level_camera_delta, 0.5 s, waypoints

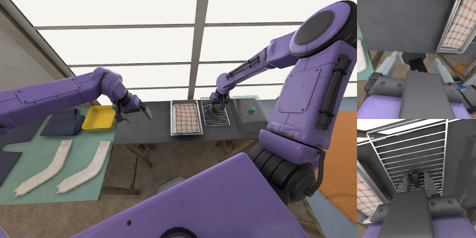R 228 591 454, 0 100 0, 100 0 3, 40. L -179 456 299, 21 98 0, 98 -21 2, 94. Camera 613, 0 84 54, 100 0 0

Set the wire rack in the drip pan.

R500500500500500500460
